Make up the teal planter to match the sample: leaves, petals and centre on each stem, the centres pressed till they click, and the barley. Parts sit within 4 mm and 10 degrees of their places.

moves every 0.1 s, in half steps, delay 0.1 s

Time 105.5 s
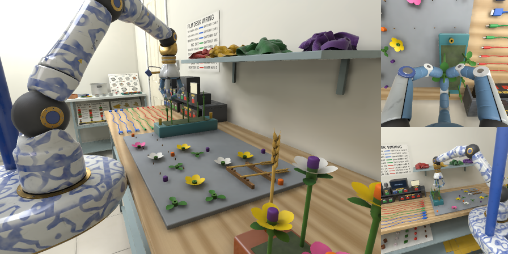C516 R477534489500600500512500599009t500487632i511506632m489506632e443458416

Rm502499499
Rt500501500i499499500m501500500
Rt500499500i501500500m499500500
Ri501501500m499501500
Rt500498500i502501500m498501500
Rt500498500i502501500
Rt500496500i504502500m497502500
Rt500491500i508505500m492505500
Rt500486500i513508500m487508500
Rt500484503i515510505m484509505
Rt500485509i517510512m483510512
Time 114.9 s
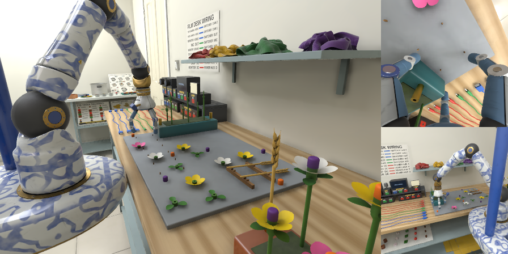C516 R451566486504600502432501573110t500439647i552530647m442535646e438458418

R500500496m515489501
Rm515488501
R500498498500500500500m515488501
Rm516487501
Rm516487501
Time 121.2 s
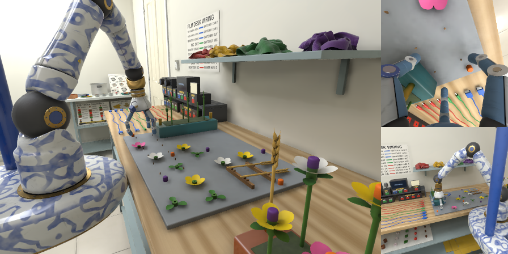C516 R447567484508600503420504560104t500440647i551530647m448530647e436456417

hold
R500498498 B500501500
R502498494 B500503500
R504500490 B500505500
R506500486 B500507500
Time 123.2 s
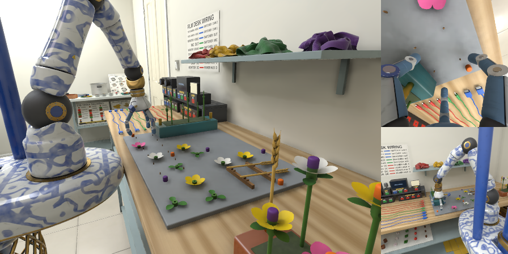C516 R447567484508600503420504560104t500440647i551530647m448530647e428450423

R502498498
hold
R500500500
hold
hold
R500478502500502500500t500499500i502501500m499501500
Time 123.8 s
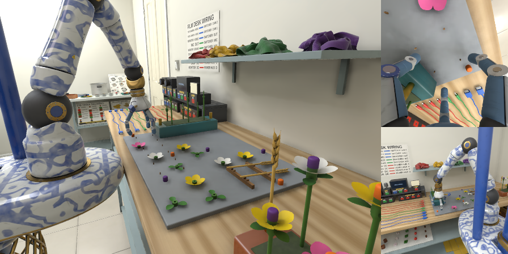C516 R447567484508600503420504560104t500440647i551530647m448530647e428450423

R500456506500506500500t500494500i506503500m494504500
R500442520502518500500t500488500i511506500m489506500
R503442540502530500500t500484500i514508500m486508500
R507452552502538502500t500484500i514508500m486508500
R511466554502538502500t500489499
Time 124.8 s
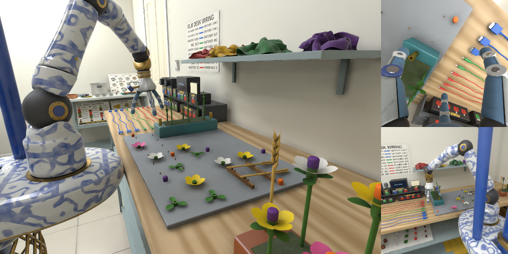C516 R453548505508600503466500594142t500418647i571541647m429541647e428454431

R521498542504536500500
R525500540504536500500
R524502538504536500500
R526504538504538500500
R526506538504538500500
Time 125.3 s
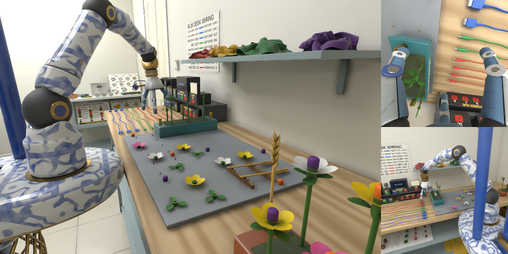C516 R459548516508600503502497600142t500418647i571541647m429541647e431461441

R528508536504538500500
R530510536506536500500
R530512536504536500500
R532516536504538500500
R534518534504538500500
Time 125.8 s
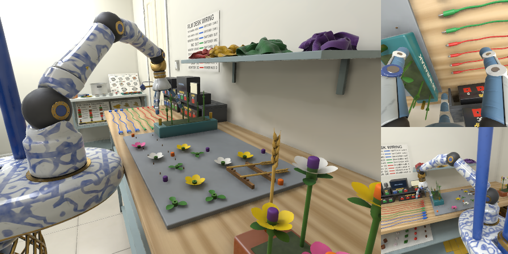C516 R467552526508600503537495593142t500418647i571541647m429541647e434471450

R536520532504536500500
R540526531506536500500
R542534529504536500500
R542538521504534500500
R540542513504530500500
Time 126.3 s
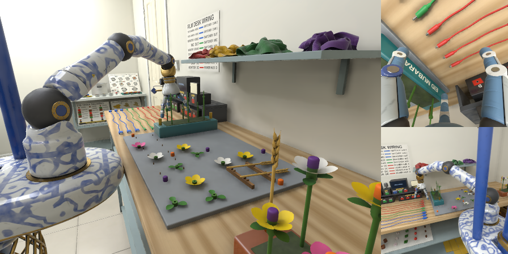C516 R478560534508600503567493574142t500418647i571541647m429541647e440487459

R532540502504522500500
R522536494502514500500
R512524492
R508516494502502498500
R504508496
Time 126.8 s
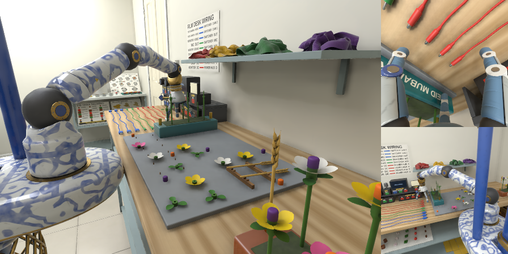C516 R484568534508600503575492565142t500418647i571541647m429541647e442491460

R502502498500500500500
hold
hold
hold
R500500498
R502500494
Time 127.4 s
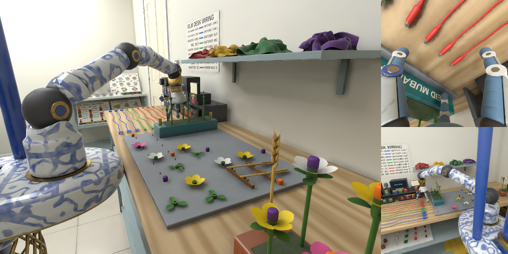C516 R484569533508600503575492565142t500418647i571541647m429541647e443491460

R504500492
R504500490
R504498488
R504498488
R506500490500502500500
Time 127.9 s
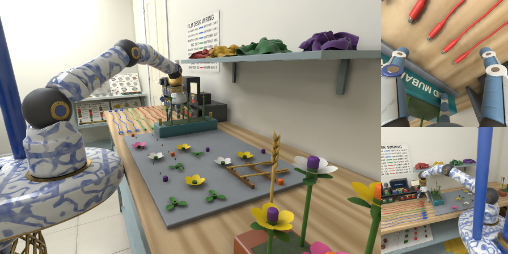C516 R485568531508600504575492565142t500418647i571541647m430542647e443488458

R508500490500506500500
R508500488500508500500m497499499
R510502488500508502500m495498498
R510502486502508502500m492498497
R510504484500508502500m489499497
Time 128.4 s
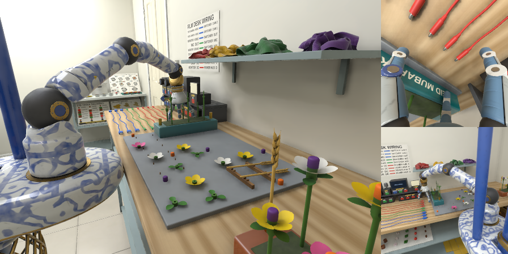C516 R486568529509600504578490562142t500418647i571541647m440544649e443486457

R512504484500510502500m486498496
R514504482500512502500m482496495
R514504480502512504500m479496494
R512502482502514504500m478495494
R510502484m478494493
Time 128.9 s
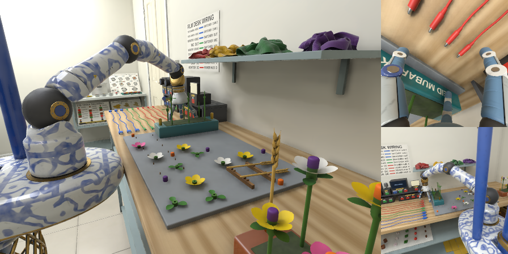C516 R488568527509600504581491558142t500418647i571541647m439547648e444485456

Rm477493493
Rm476493492
Rm476493492
Rm476492492
Rm477492492
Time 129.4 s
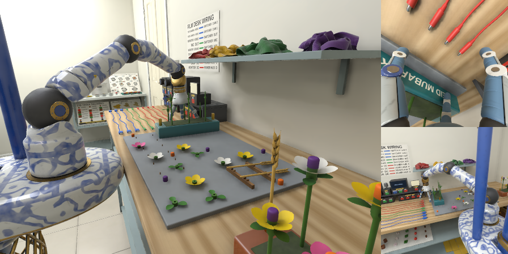C516 R489568527508600504581491558142t500418647i571541647m432545646e444485456

Rm478492492
Rm480490492
hold
Rm483490493
R502496488500510498500
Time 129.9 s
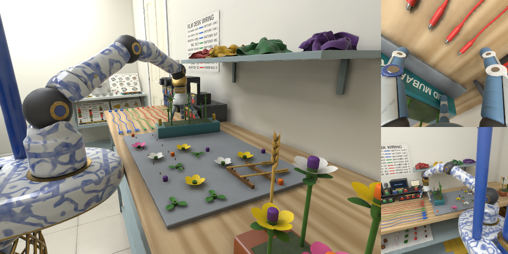C516 R489569526507600505581492558142t500418647i571541647m424541644e445485456

R504496484500514498500m487492495
R508496480498518498500m488491496
R510496476498520500500m489491497
R510498474500522500500m489491497
R512498472500524498500m490491497
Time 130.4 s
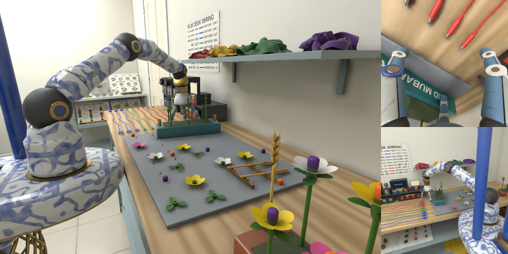C516 R491568523507600505586491550142t500418647i571541647m425542645e445483454

R512498470500524500500
R510498470500524500500m490490497
R508500470498524500500
R508500470500524502500
R506498470500524502500m489489497
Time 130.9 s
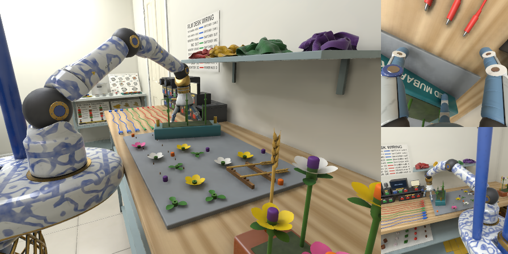C516 R495568518508600505592491537142t500418647i571541647m429542646e445480452

R506500470500524502500
R504500472500524502500
R502502472500522502500
R500504476m481488495
Rm478487495
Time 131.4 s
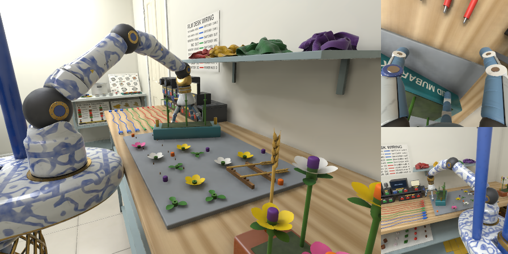C516 R496567514509600504596490528142t500418647i571541647m437546648e445477450

Rm478486494
R496504486m476486493
Rm475485492
Rm474485492
R496502484500514502500m473485491
R496502480500516502500m472484490
R496502476500520504500m472483490
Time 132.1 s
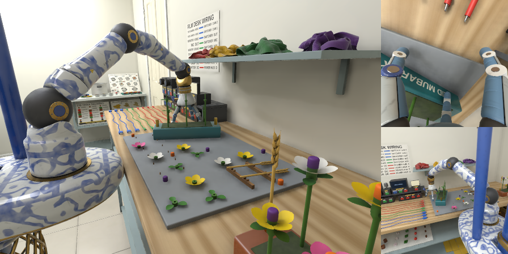C516 R497568513509599505596490526142t500418647i571541647m433546647e445477449

R496500472500524502500m474483490
R496498468500526502500m475483490
R496496466500528502500
R498496466500528502500m479489490
R494496466498526500500m481491491
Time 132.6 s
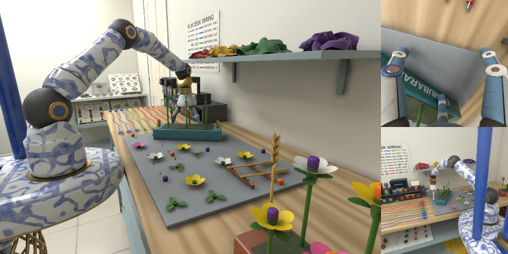C516 R497568507508600505599491511142t500418647i571541647m423535645e444473446

R492496466498526500500m482491492
R490496466498526502500m485492493
R492498466498526502500m486495493
R494498468498526500500m487497494
R492498470500524502500m486499494
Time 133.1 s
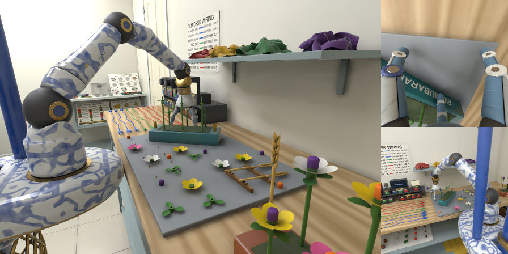C516 R496567501509600505600492496142t500418647i571541647m425532646e441469444

R490498470500522502500m486499493
R490500472498520502500m485500493
R492502480498514502500m484500492
R494502486498510502500m482502492
Rm481503491
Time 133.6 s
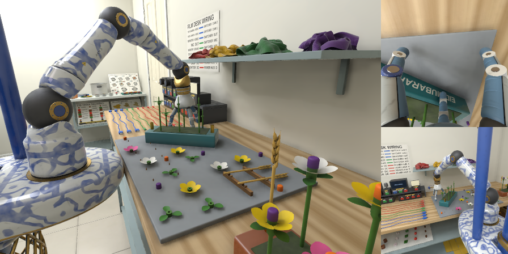C516 R495567497509600504599492485142t500418647i571541647m431536648e440466442

R498502492m481503491
R502500502m480503490
R506498514500506500500m480504490
R512492528
R512482534500504500500m486503492
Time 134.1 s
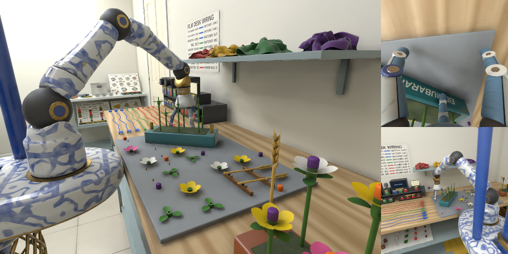C516 R496566500508600504598493483142t500418647i571541647m417539642e441469444

R508470528m497503498
R500460516m512501506
R494458504m516500508
R494466498m514500506
R496480498
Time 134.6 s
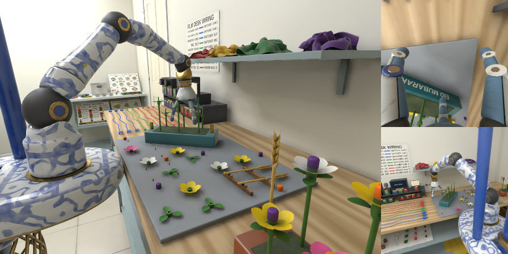C516 R496558504508600504598493482142t500418647i571541647m424541645e440468444

R498490500m503500501
hold
hold
hold
R500496500t500501500m501499500
R498478498500498500500t500506500i495497500m506496500
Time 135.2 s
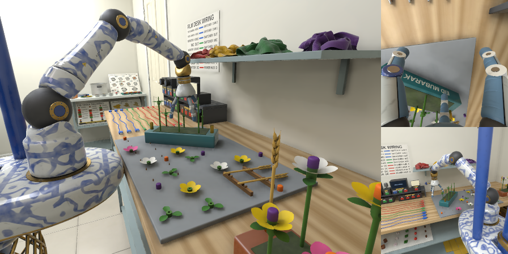C516 R496556504508600504598493482142t500418647i571541647m429541646e440468444

R498456492500496500500t500512500i490494500m510494500
R494430480498492500500t500511500m510494500
R490412466498490502500t500509500i492495499m510494500
R485412446498488502500t500506500i491495499m510494500
R483418430496484502500t500505500i491495500m510494500
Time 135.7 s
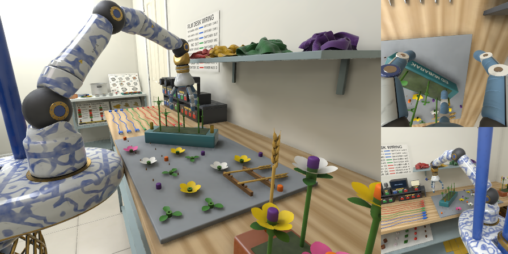C516 R493537496508600504599493490116t500433647i557533647m444532647e435459435

R483430418496482502500t500505500i490494500m510494500
R483442410496482504500t500507500i489494500m510494500
R487458400496480504500t500508500i490494500m510494500
R489470394496478502500t500508500i490494500m510494498
R493486390496478504500t500508499i490494495m511494494
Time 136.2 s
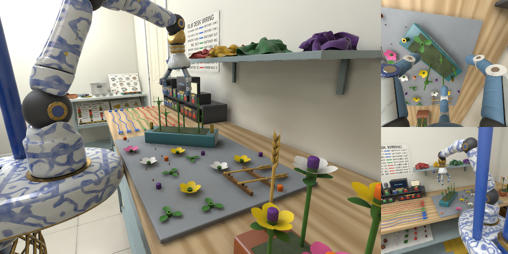C516 R490523474506600503600494506089t500442647i544525647m457524647e426447415

R499500388496478504500t500508500i490494492m511494491
R505518392496478504500t500509500i489494488m511494488
R507532396496478504500t500510497i489494490m510495491
R513546400496478504500t500512492i490494494m509495495
R517558408496480502500t500512488i491495497m508495498
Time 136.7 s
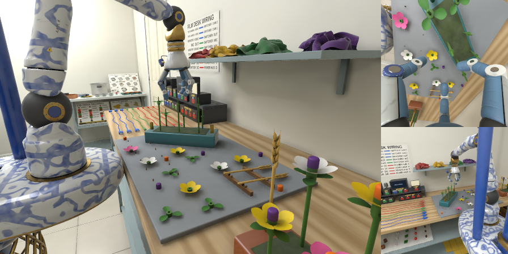C516 R490527445503600502596496528054t500456645i527516634m474515633e422443403

R519570420496482502500t500512489i495497499m505497500
R519578430498482502500t500510493i495497499m504497500
R519588442498482502500t500508497
R517594454498486502500t500506499m502499500
R514592470498488500500t500505500
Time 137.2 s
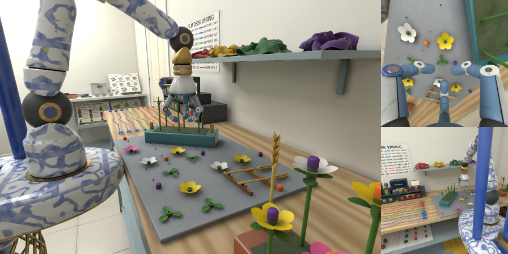C516 R496552425500600500589500545030t500474633i519511632m481510633e431445405

R508582480500490500500t500505500
R504564490500494500500i499499500m502499499
R502548496t500505498i494497497m507496496
R500532500t500500499i499500499m502499499
R500520500t500500501i501501501m498501501
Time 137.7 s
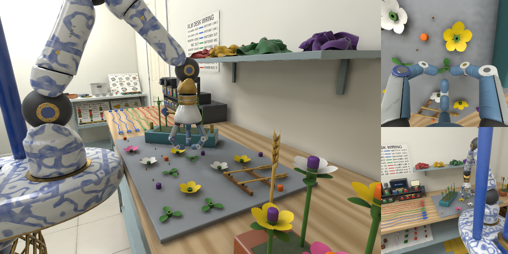C516 R498568422500600500587500550021t500480632i516509631m485508631e440450409

R500510500t500499501
hold
hold
R500500500
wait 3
R506506500t500502499i499499499m502499499e506506510
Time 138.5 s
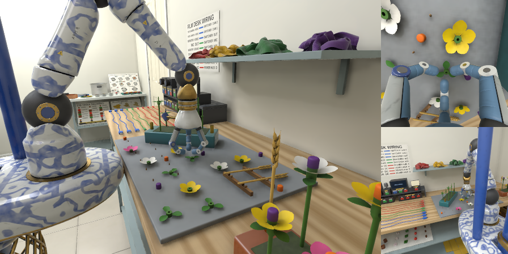C516 R498570422500600500587500549025t500479632i518510633m482510633e441450410

R512514500500498500500t500506497i493496496m507496496
R514522500t500502500i498499499m502499499
R510524498500498500500t500505498i493496496m506496496
R506520498t500499502i502501502m498501502
R502514500t500502499i497498499m503498499
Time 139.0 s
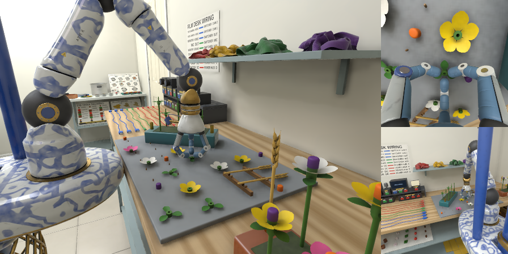C516 R500575422500600500586500551014t500484631i513507630m487507630e446453412

Rt500498502i503502503m497502503
R498502500
hold
R500500500
hold
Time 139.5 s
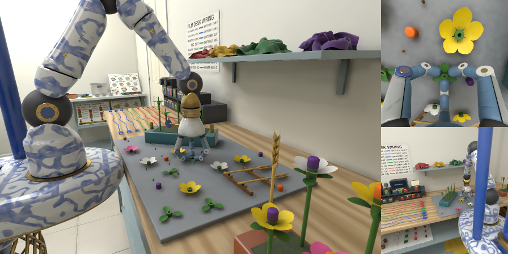C516 R500576422500600500586500551019t500483633i515509632m485509632e446454412

hold
Rt500503500i498498500m502499500
Rt500505500i496497500m504498500
Rt500505500m504498500
Rt500505500i496498500m504498500
Rt500504500i496498500m504498500
Rt500500499i499499499m501499499
Rt500501498i496498497m504498497
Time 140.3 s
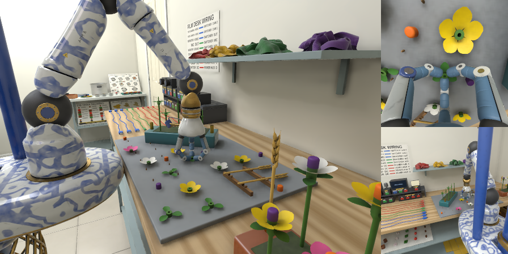C516 R500576422500600500586500551010t500488633i511507633m489507633e446454412

hold
Rt500503498i496498497
hold
hold
Rm504498498
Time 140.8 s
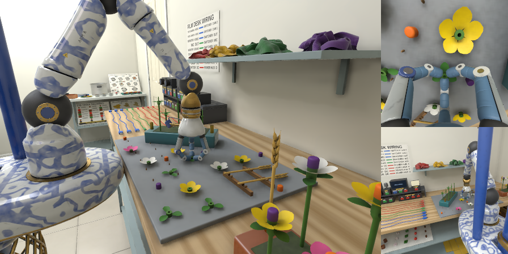C516 R500576422500600500586500551009t500488632i511506632m489507632e446454412

R500496500
R500482500
R500464504
R498438514500496500500
R496420524500494500500
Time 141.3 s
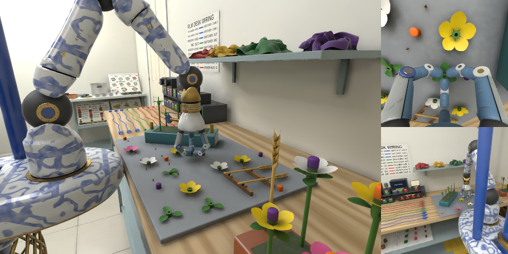C516 R500568423500600500585500552009t500488632i511506632m489506632e441451411

R496412532500494500500
R495410540500494500500
R493414548500492500500
R493416554500490502500
R493420558500490502500
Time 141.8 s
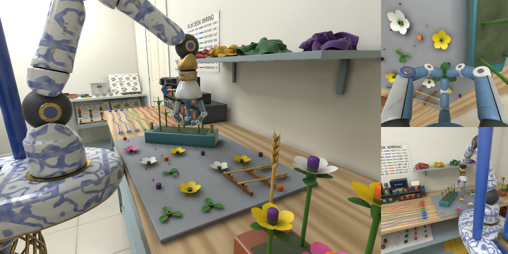C516 R498544434501600500581499558009t500488632i511506632m489506632e430446407

R491422564500490502500
R489430572500490500500
R489440580500490500500
R487456588500490502500
R485476594500492502500
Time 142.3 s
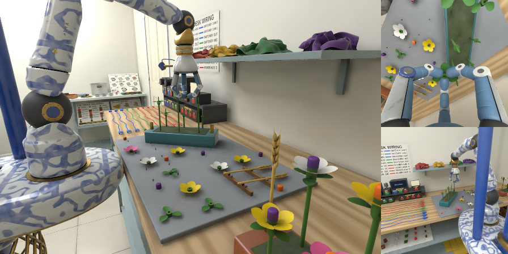C516 R495526455500600500576500565009t500488632i511506632m489506632e429446411

R485504594500492500500i497497498m503497498
R485530586500492500500
R489546562
R495552540502496500500
R496548518
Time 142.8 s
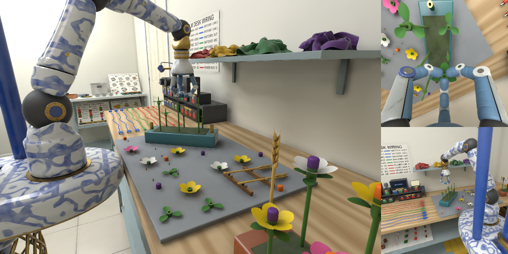C516 R491534474500600499572501570009t500488632i511506632m489506632e434451422

R498538504
R500524500
R500514500
R500508498
hold
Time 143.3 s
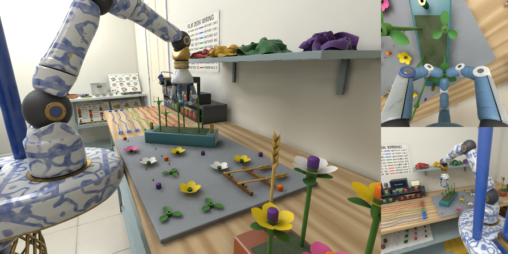C516 R491540475500600500572500570009t500488632i511506632m489506632e435452423

R500500500
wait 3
R500502500
R502506500500498500500
R504510500
R502510500
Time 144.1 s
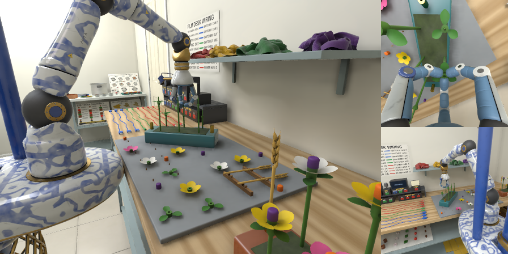C516 R492542475500600500571500570009t500488632i511506632m489506632e435453423

R500510500
R500512500
R500512500
R500510500
R500510498
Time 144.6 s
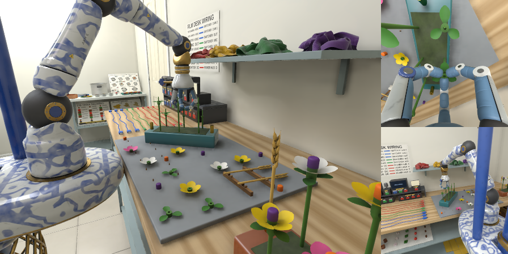C516 R492545475500600500571500570009t500488632i511506632m489506632e436453424

R500510500
R500510500
R500510500
R500510500i497499498m503499498
R500510500
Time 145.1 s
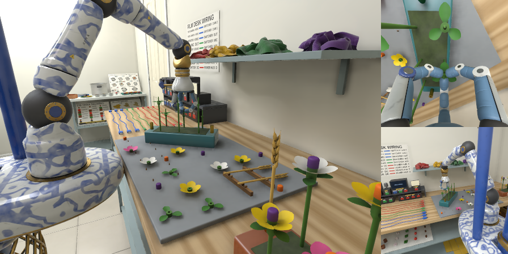C516 R492548475500600500571500570008t500488632i510505632m489505632e437454425

R500510500
R500508498
hold
R500500500
hold
hold
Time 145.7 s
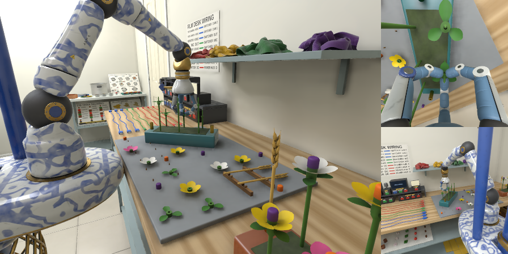C516 R492550475500600500571500570009t500488632i511506632m489506632e437454425

Ri498499499
Rt500501500i499499500m501499500
Rt500499500i500500499m500500499
Ri501500500m499500500
Rt500498499i502501499m499501499
Rt500498500i502501500m498501500
Rt500494500i505503500m495503500
Rt500494500m495503500
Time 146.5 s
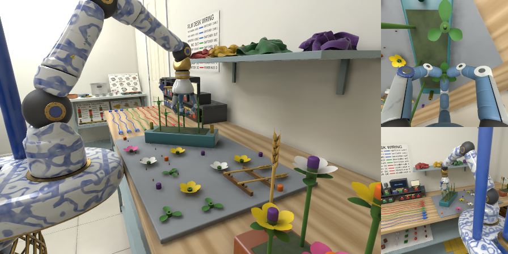C516 R492550475500600500571500570015t500484632i513507632m486508632e437454425

Rt500495500i504503500
hold
R500496500i501501501
R500480500
R500460500
